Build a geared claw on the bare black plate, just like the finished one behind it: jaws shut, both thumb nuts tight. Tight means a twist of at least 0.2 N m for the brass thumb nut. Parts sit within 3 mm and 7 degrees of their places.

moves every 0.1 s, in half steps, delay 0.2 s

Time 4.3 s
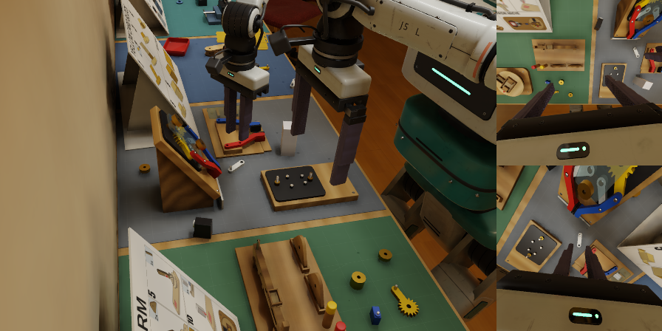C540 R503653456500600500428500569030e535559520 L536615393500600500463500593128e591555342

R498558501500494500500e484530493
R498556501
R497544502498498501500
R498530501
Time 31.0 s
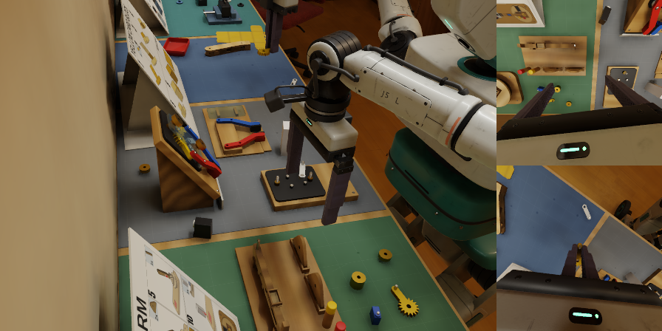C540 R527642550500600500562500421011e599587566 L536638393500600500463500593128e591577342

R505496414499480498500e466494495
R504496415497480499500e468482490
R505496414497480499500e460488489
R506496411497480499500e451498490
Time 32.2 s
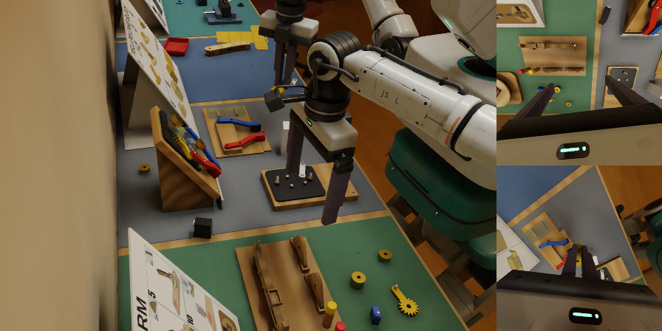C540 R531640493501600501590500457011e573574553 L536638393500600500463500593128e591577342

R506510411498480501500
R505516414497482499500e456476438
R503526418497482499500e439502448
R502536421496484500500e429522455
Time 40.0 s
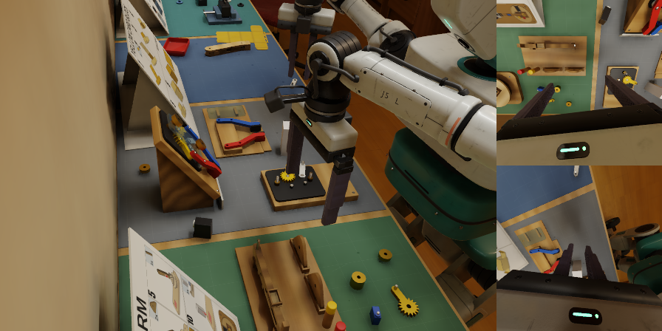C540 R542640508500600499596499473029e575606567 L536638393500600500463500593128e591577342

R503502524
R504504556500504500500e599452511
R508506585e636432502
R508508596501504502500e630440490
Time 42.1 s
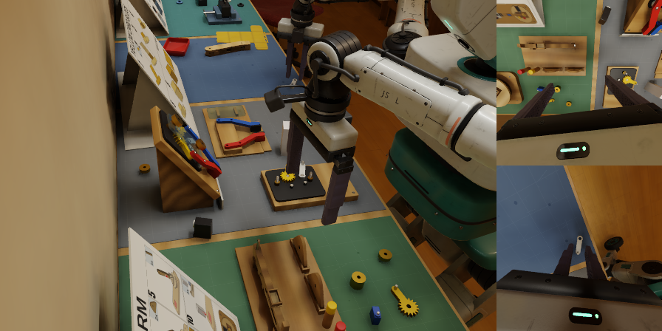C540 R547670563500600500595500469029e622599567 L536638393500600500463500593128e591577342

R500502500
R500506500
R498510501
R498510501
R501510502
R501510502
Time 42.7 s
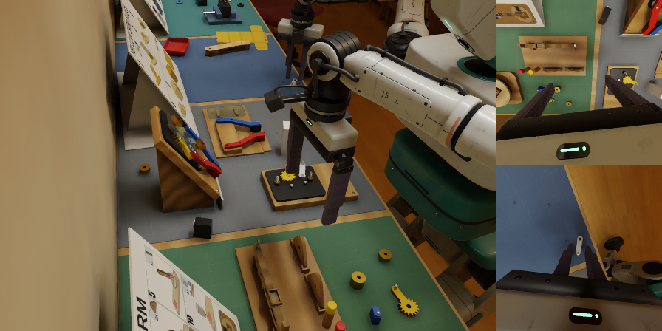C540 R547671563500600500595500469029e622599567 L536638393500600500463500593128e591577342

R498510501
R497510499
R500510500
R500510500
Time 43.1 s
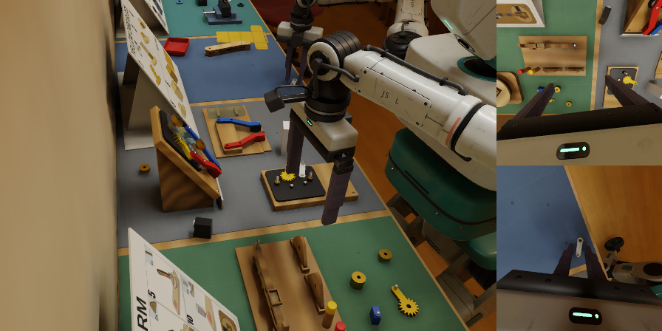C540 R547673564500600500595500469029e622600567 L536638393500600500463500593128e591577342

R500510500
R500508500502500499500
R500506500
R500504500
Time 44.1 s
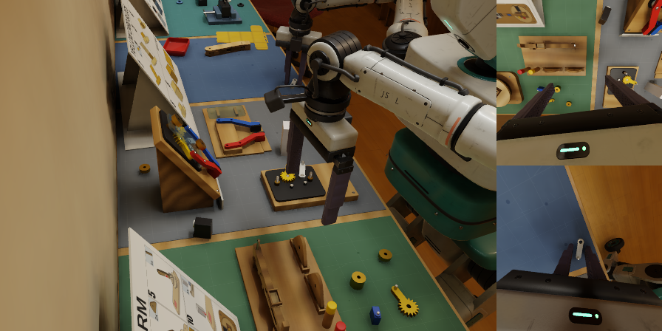C540 R547676564501600500595500469029e621600567 L536638393500600500463500593128e591577342

hold
hold
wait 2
L508500495500508500460
L517500489500518500460
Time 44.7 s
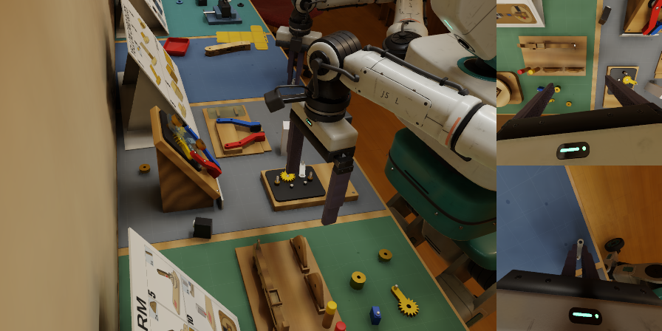C540 R547676564501600500595500469011e621600567 L536638393500600500463500593128e591577342

L527502486500526500460
L532502483500532500500
L535504481500534500500
L537506479499534498460
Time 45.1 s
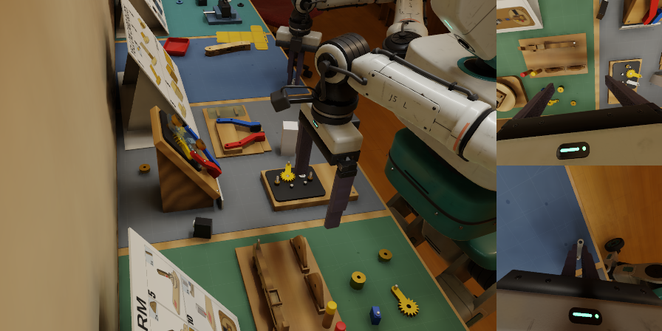C540 R547676564501600500595499469011e621600567 L540638391499600500474500597128e593578338

L537506479499536498460
L535506481500536500460e525506472
L535510481500534500460
L535510481499534498460
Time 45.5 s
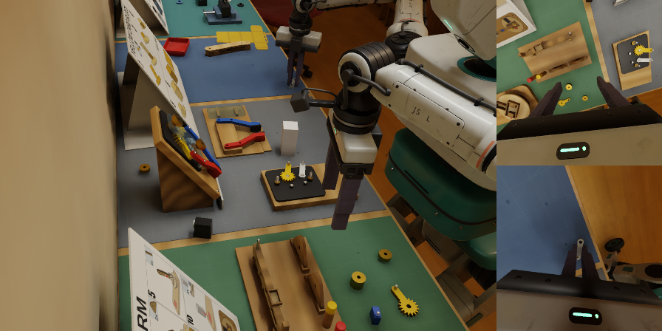C540 R547676564501600500595499469011e621600567 L548639386499600500501500600088e598581331

L532510480501534497476
L532510480501534497500
L534512479500534500500
L534514479500536500500
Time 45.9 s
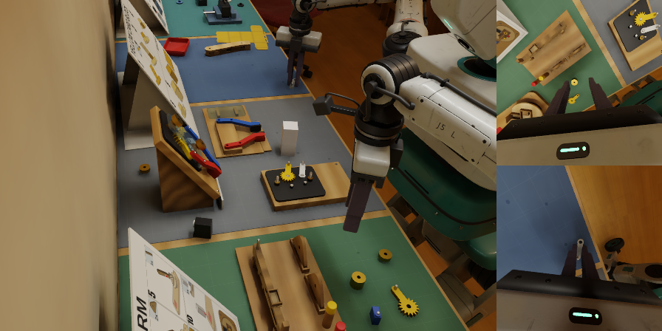C540 R547676564501600500595499469011e621600567 L555641382499600500527500596042e603583325

L532516480499536498500
L533518482499534498500
L533520482500534500500e530516476
L533524482500534500500e531516478
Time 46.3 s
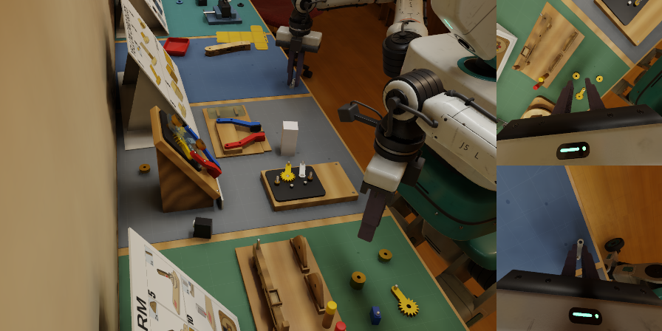C540 R547676564501600500595500469011e621600567 L562644378500600500552500586030e609588319

L535528481499534498500
L535534481499534498500
L536540482500536500500
L534548483500534500500
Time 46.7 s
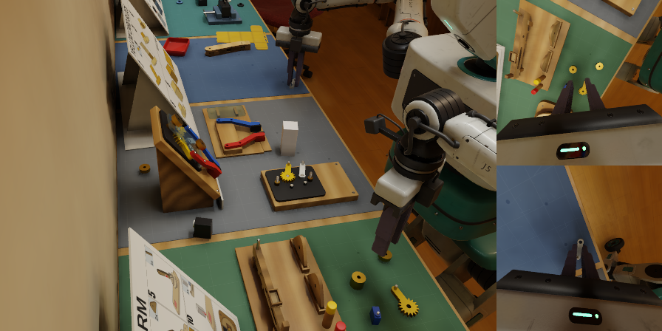C540 R547676564501600500595500469011e621600567 L570649373500600500572500569030e615592314

L531560485500532500500
L528568488500528500500
L521560492500518500500
L511542495499508498500e507512496
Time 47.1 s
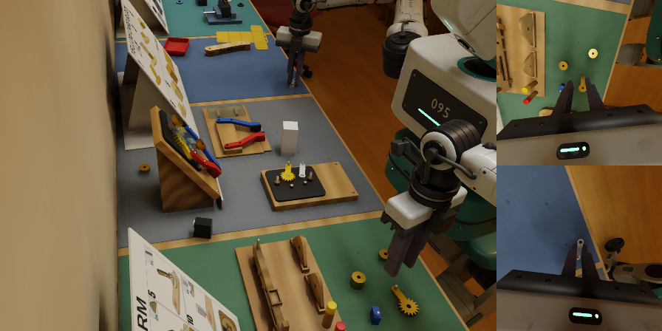C540 R547676564501600500595499469011e621600567 L577660370500600500588500548030e622600310

L503522501500504500500
L500506500
hold
hold
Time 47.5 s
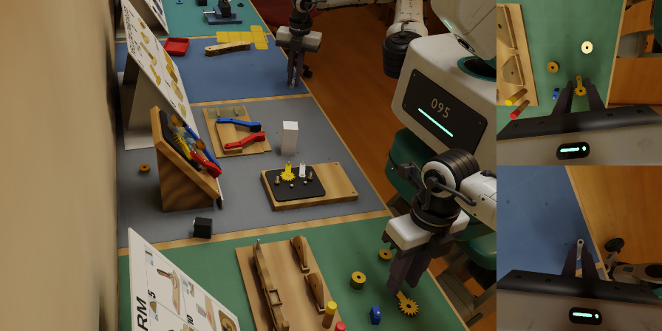C540 R547676564501600500595500469011e621600567 L580670369500600500592500539030e625604308

R500478500
R500452500
R500428500e503496498
R499414498498498501500e499494498
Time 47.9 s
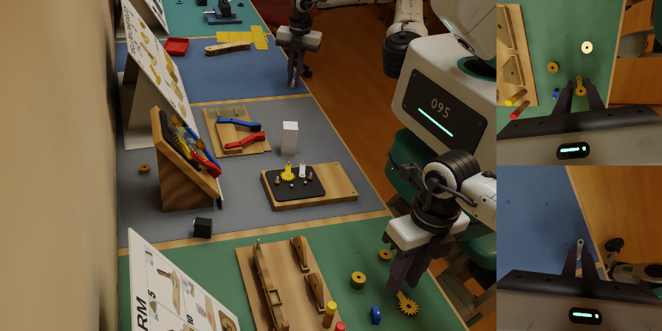C540 R547674564501600500595499469011e621599567 L580670368500600500592500539030e625604308

R500406493e494490499
R500404488499496498500
R497406483499494498500
R495410480e483456492
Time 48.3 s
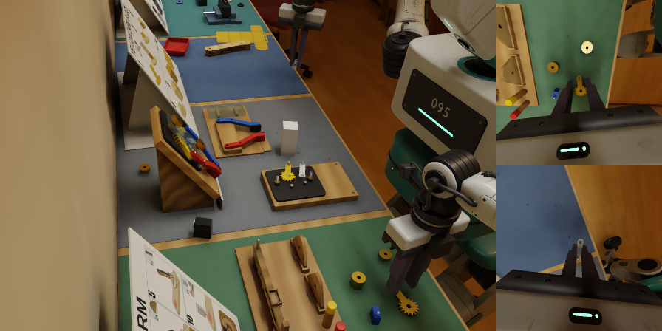C540 R547656563500600500595500470011e622598566 L580670368500600500592500539030e625604308

R496428479500496500500e488454489
R498450482500496500500
R496476490
R498494497
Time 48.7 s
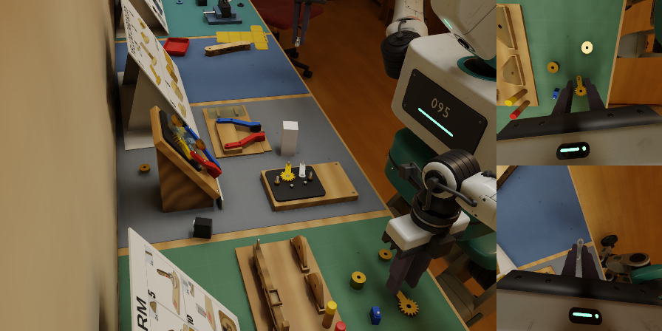C540 R546637559500600500596500473011e618590565 L580670368500600500592500539030e625604308

hold
hold
hold
R495504496500498500500
R491510489
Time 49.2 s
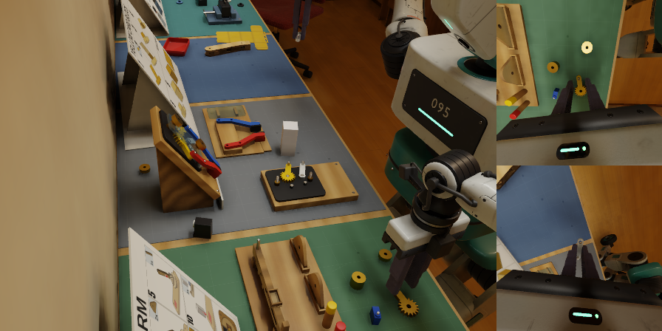C540 R546634558500600500597500474011e617589565 L580670368500600500592500539030e625604308

R484518482500496500500e482514509
R477522474500494500500e471524514
R472526466500494500500e462526514
R469528458500494500500e457528515
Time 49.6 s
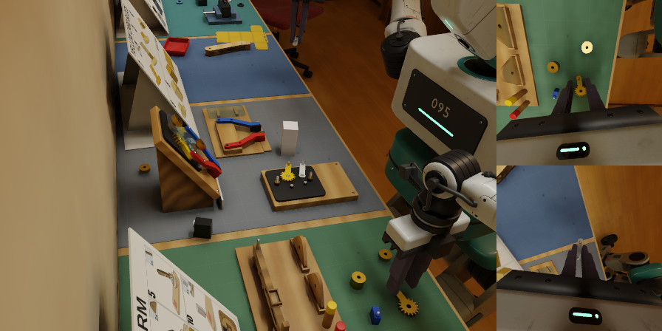C540 R543637555500600500597500477011e615590566 L580670368500600500592500539030e625604308

R468528452500492500500e450532515
R466526446500490500500e442534513
R465524440498490501500e432536507
R465522437498490501500e427540503
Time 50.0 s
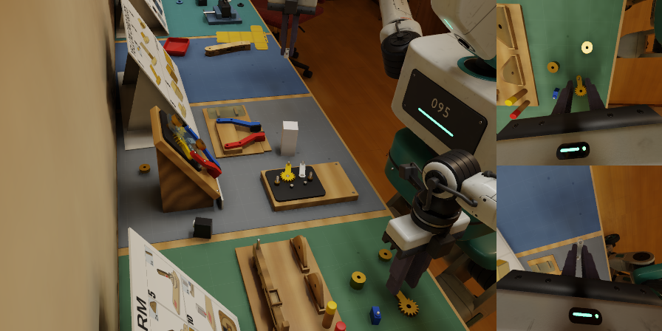C540 R536643545501600500598500482011e606596569 L580670368500600500592500539030e625604308

R467520431500488500500e420548500
R468516426500488500500e413546493
R469512420500486500500e408542484
R471508412498484501500e406532474
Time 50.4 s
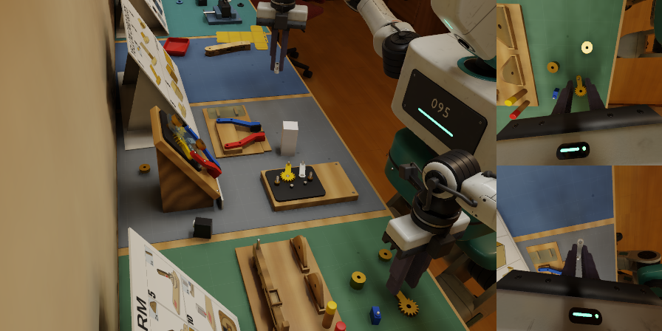C540 R528648531500600500600500490011e589606570 L580670368500600500592500539030e625604308

R474504405498482501500e402522464
R476498397500480500500e399516452
R482494391500480500500e402500445 Le501496502
R489490384498478501500e411484437
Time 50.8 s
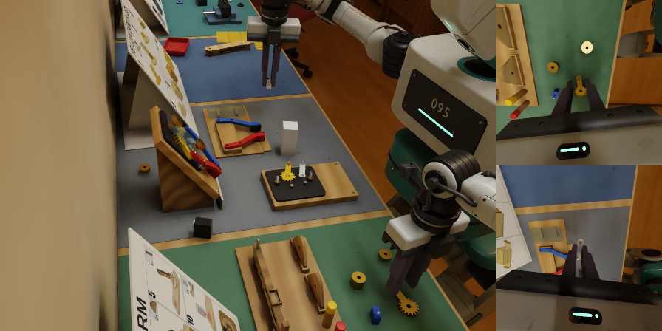C540 R522649511500600500600500503011e568613565 L580670368500600500592500539030e625604308

R498482379498476501500e417470431
R506480378499476498500e424458423
R515478384497476499500e438452423
R524476388498476501500e449448426
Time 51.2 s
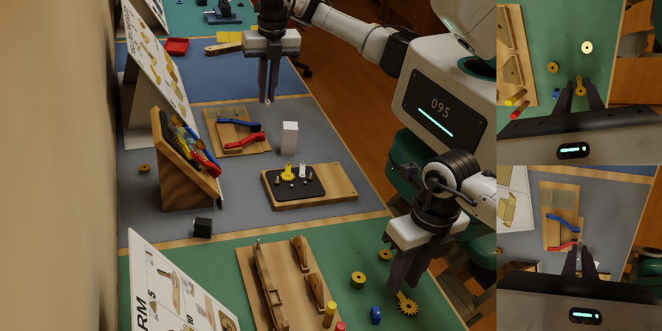C540 R520646485500600501598500520011e548610551 L580670368500600500592500539030e625603308

R531478396498478501500e461444426
R537482401497480499500e472444428
R543484410497480499500e481446432
R545486420497482499500e489446436
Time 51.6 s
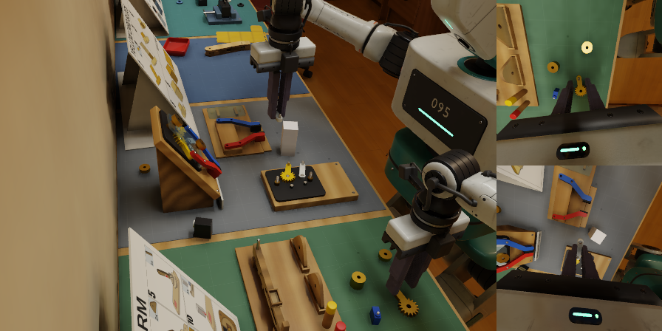C540 R526641461500600501593500537011e536599534 L580670368500600500592500539030e625603308

R545490429497484499500e496450444
R546494441497486499500e500458451
R544498449499490498500e503462456
R538500460499492498500e506466464
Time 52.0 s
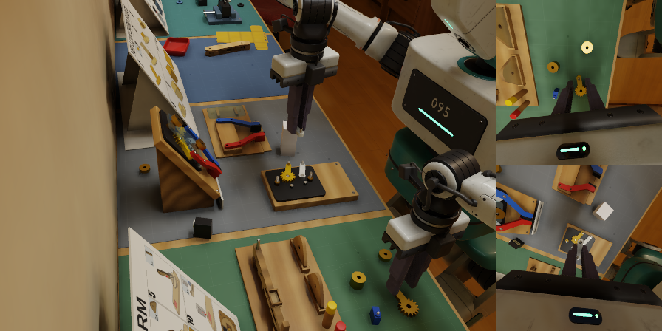C540 R536639444500600501587500548011e533587519 L580670368500600500592500539030e625603308

R530502469499494498500e506474472
R522502479498496501500e507480481
R516502488498496501500e504488488
Re501496494
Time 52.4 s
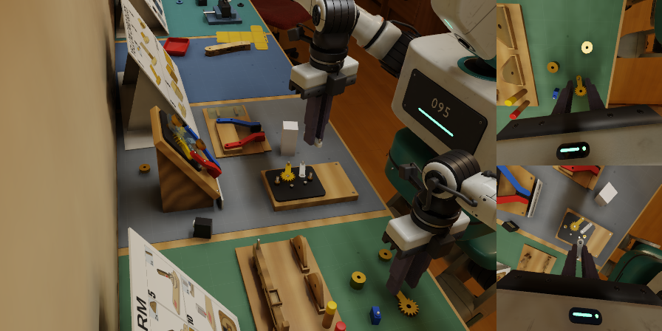C540 R543639436500600500585500553011e534579510 L580670368500600500592500539030e625603308

R502502499499500498500
hold
hold
R500514500
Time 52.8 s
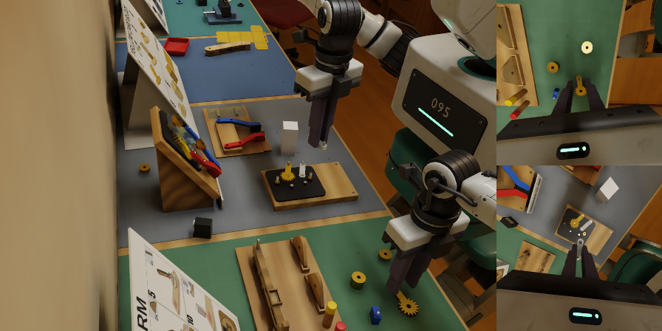C540 R545639435500600500584500554011e534578509 L580670368500600500592500539030e625603308

R499532498502500499500
R500548496
R500558493
R500566493
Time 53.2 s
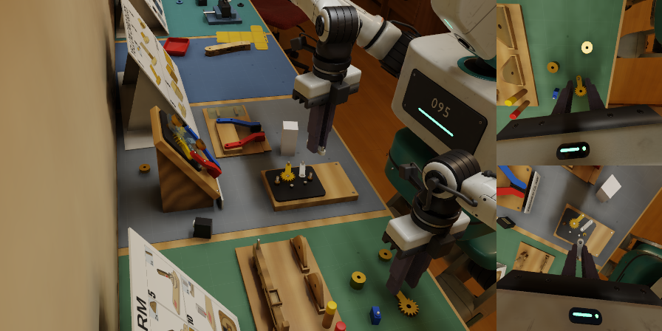C540 R545644435501600500584499554011e533579509 L580670368500600500592500539030e625603308

R500568496e489522490
R501566497e491520489
R501560497e491520489
R501548497e492518491
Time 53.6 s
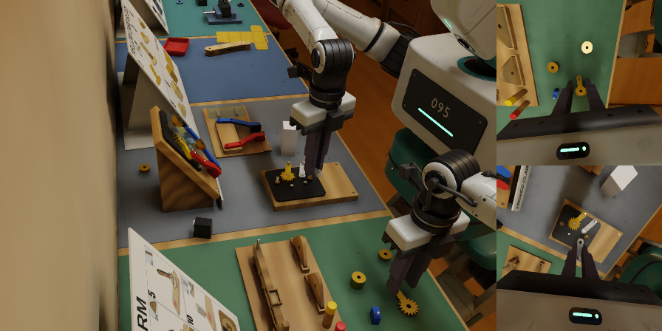C540 R545658433501600501584499554011e530584506 L580670368500600500592500539030e625603308

R501532497e495514492
R502516499501500502500
R500504500
hold
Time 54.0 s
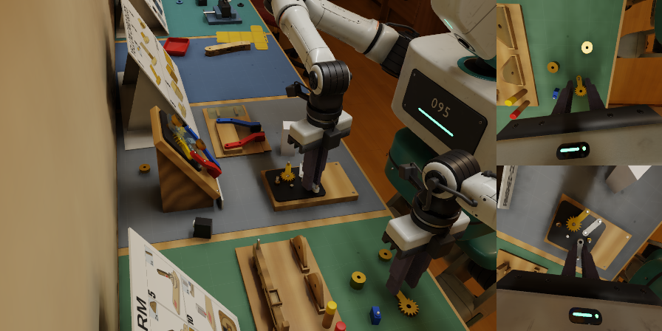C540 R545668433501600501584499554011e528588505 L580670368500600500592500539030e625603308

hold
hold
R503500501
hold
R501502502
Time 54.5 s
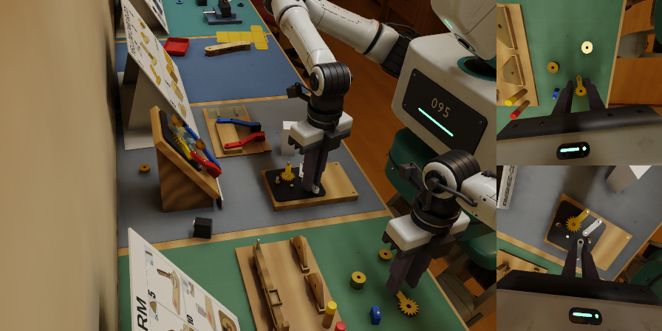C540 R545668433500600501584499554011e528588504 L580670368500600500592500539030e625603308

hold
hold
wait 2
R501502497
R501504497
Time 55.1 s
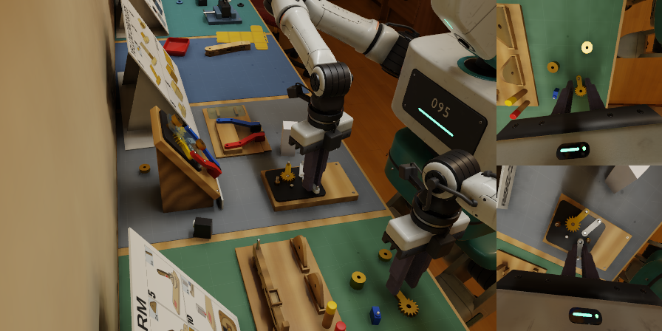C540 R545668433500600501584499554011e528588504 L580670368500600500592500539030e625603308

R500504500
R499504503
R499504503
R498506501
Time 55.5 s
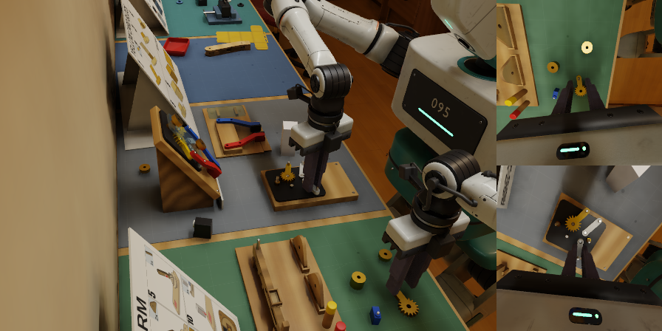C540 R546669433500600501584499554011e528589504 L580670368500600500592500539030e625603308

R500506500
R500506500
hold
R499504503
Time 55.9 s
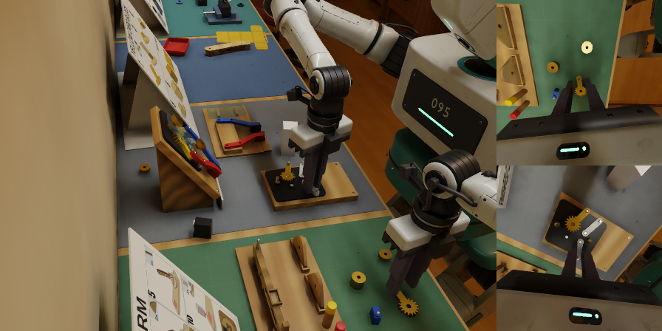C540 R545670433500600501584499554011e528589504 L580670368500600500592500539030e625603308

R499504503
R500500500
hold
hold
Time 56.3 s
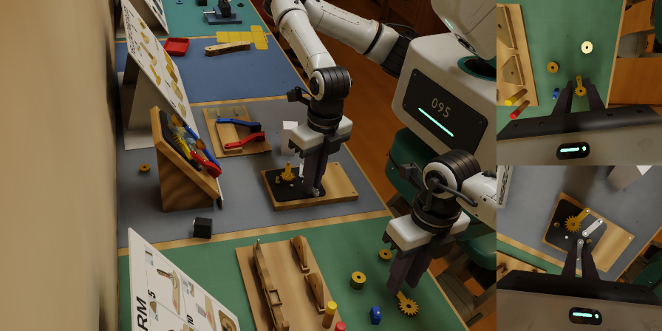C540 R545670433500600501584500554011e528589504 L580670368500600500592500539030e625603308

hold
hold
hold
R500500500500500500515
R498500501500500500509
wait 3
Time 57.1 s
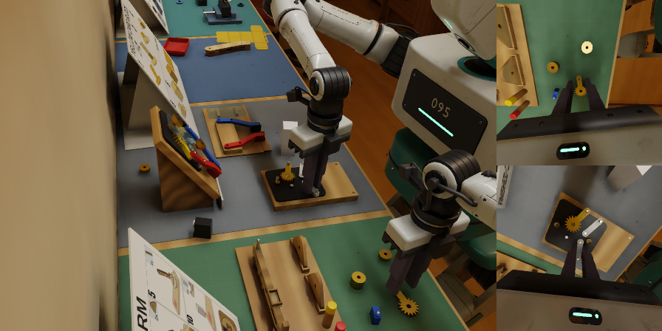C540 R545670433500600501584499554024e528589504 L580670368500600500592500539030e625603308

hold
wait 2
R503486501
R503472501
R500458500
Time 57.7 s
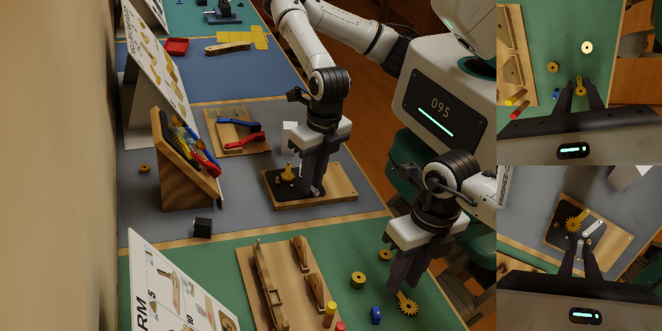C540 R545670433500600501584499554020e528589504 L580670368500600500592500539030e625603308

R500450500497500499500
R501458502
R501472502
R500486500
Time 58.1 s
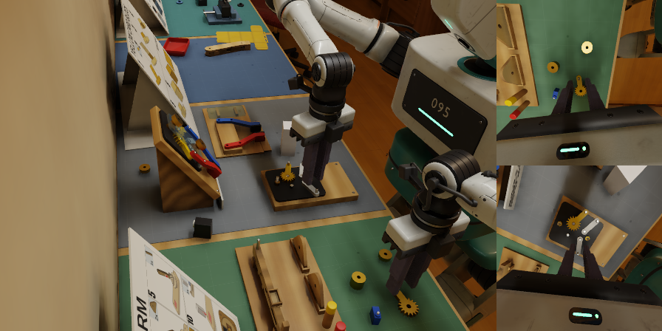C540 R546662433500600500584500554020e529586506 L580670368500600500592500539030e625603308

hold
hold
R493482504500496500509
R485462514500488500500
